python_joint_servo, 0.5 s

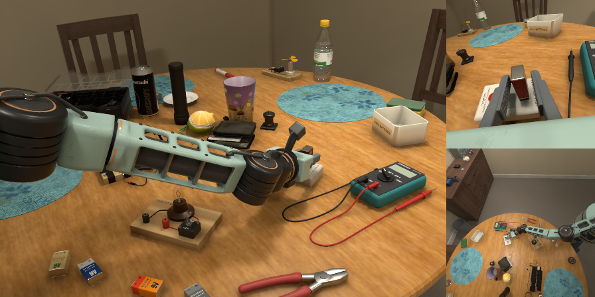R joints 13 107 -72 47 7 -41 -110, 795 -486 806, 91 -34 -26, -35 -94 -1, 31. Torso joints 188. Camera -15 -540 1244, 85 26 -46, 27 -96 -6
arm.servo_j([0.227, 1.875, -1.265, 0.816, 0.121, -0.715, -1.921])
arm.gripper.move(0.031)
torso.move(0.188)

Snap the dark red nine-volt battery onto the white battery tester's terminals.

arm.servo_j([0.050, 1.750, -1.265, 1.254, 0.006, -0.947, -1.805])
arm.gripper.move(0.080)
